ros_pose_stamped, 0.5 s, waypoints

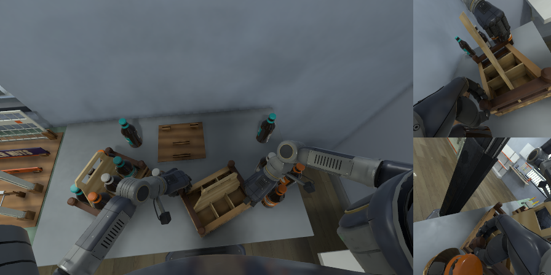R 254 -197 110, 0 1 -100, -56 83 1, 19, tips 14 27 124, 25 61 126, 6 61 125, -10 42 57, -21 41 52. L 307 65 110, 0 0 -100, -53 85 0, 19, tips 15 -28 124, 24 -62 126, 6 -62 125, -10 -43 56, -22 -42 51. Base. Head -6 60. Camera 99 -7 853, 49 -5 -87, -10 -99 0
right_pose: {position: {x: 0.2540, y: -0.1970, z: 0.1101}, orientation: {x: -0.295, y: 0.955, z: 0.005, w: 0.001}}
right_gripper: {position: 0.0190}
right_thumb: {thumb_x: 0.0142, thumb_y: 0.0274, thumb_z: 0.1243}
right_index: {index_x: 0.0245, index_y: 0.0615, index_z: 0.1260}
right_middle: {middle_x: 0.0057, middle_y: 0.0613, middle_z: 0.1253}
right_ring: {ring_x: -0.0101, ring_y: 0.0417, ring_z: 0.0567}
right_little: {little_x: -0.0213, little_y: 0.0407, little_z: 0.0517}
left_pose: {position: {x: 0.3073, y: 0.0653, z: 0.1098}, orientation: {x: 0.274, y: -0.962, z: 0.002, w: 0.001}}
left_gripper: {position: 0.0194}
left_thumb: {thumb_x: 0.0147, thumb_y: -0.0279, thumb_z: 0.1244}
left_index: {index_x: 0.0245, index_y: -0.0622, index_z: 0.1256}
left_middle: {middle_x: 0.0057, middle_y: -0.0623, middle_z: 0.1252}
left_ring: {ring_x: -0.0103, ring_y: -0.0426, ring_z: 0.0559}
left_little: {little_x: -0.0217, little_y: -0.0415, little_z: 0.0511}
base: {forward: 0.0000, left: 0.0000, turn_left: 0.000}
head: {pan: -0.100, tilt: 1.050}

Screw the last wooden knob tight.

right_pose: {position: {x: 0.2532, y: -0.1985, z: 0.1108}, orientation: {x: -0.147, y: 0.989, z: 0.001, w: 0.002}}
right_gripper: {position: 0.0042}
right_thumb: {thumb_x: 0.0187, thumb_y: 0.0452, thumb_z: 0.1193}
right_index: {index_x: 0.0225, index_y: 0.0524, index_z: 0.1228}
right_middle: {middle_x: 0.0055, middle_y: 0.0539, middle_z: 0.1222}
right_ring: {ring_x: -0.0101, ring_y: 0.0427, ring_z: 0.0557}
right_little: {little_x: -0.0213, little_y: 0.0417, little_z: 0.0507}
left_pose: {position: {x: 0.3072, y: 0.0658, z: 0.1101}, orientation: {x: 0.274, y: -0.962, z: 0.002, w: 0.001}}
left_gripper: {position: 0.0039}
left_thumb: {thumb_x: 0.0165, thumb_y: -0.0391, thumb_z: 0.1214}
left_index: {index_x: 0.0225, index_y: -0.0522, index_z: 0.1225}
left_middle: {middle_x: 0.0057, middle_y: -0.0593, middle_z: 0.1242}
left_ring: {ring_x: -0.0106, ring_y: -0.0420, ring_z: 0.0560}
left_little: {little_x: -0.0211, little_y: -0.0407, little_z: 0.0520}
base: {forward: 0.0001, left: 0.0000, turn_left: 0.000}
head: {pan: -0.102, tilt: 1.049}
